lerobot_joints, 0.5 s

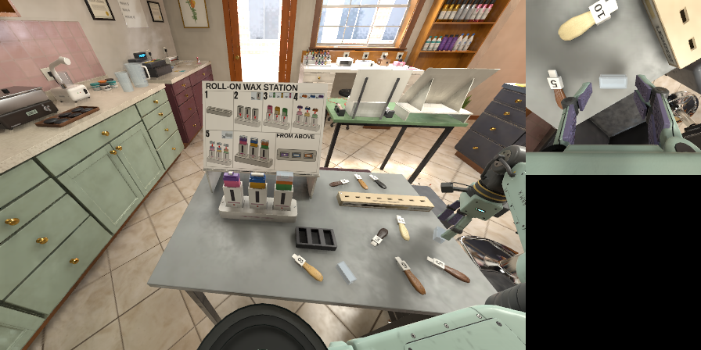R joints 87 98 -89 53 -85 96 -84, 554 -584 57, 0 0 -100, 76 -65 0, 69. Torso joints 618. Base. Camera 241 0 537, 76 0 -65, 0 -100 0
{"j1.pos": 87.4, "j2.pos": 97.6, "j3.pos": -88.7, "j4.pos": 52.8, "j5.pos": -84.5, "j6.pos": 95.7, "j7.pos": -83.6, "grip.pos": 58, "t1.pos": 617.8, "forward.pos": 0.0, "left.pos": 0.0, "turn_left.pos": 0.0}

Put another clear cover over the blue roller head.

{"j1.pos": 88.3, "j2.pos": 94.9, "j3.pos": -90.1, "j4.pos": 54.8, "j5.pos": -85.8, "j6.pos": 92.7, "j7.pos": -82.7, "grip.pos": 58, "t1.pos": 617.9, "forward.pos": 0.0, "left.pos": 0.0, "turn_left.pos": 0.0}
